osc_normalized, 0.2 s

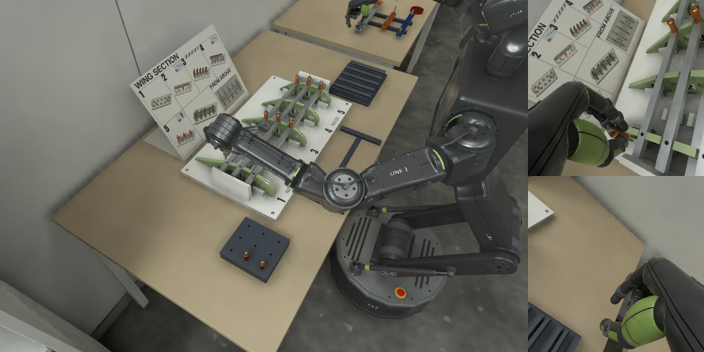R 475 -446 183, 0 1 -100, 100 -1 0, 11, tips 15 28 125, 15 65 126, 7 43 74, -10 40 66, -22 39 60. L 630 338 141, 6 -2 -100, -65 76 -6, 4, tips 15 -38 124, 23 -55 125, 6 -58 125, -10 -43 56, -22 -42 51. Base. Camera 239 909 884, 26 -56 -78, -90 -43 0

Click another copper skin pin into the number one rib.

[0.000, 0.000, 0.000, 0.000, 0.000, 0.000, 0.77, 0.000, 0.000, 0.000, 0.000, 0.000, 0.000, 0.000, 0.000, 0.000, 0.000, 0.000, 0.000, 0.000, 0.000, 0.000, 0.052, -0.078, -0.085, 0.000, 0.000, 0.000, 1.00, 0.000, 0.000, 0.000, 0.000, 0.000, 0.000, 0.000, 0.000, 0.000, 0.000, 0.000, 0.000, 0.000, 0.000, 0.000, 0.000, 0.000, 0.000]
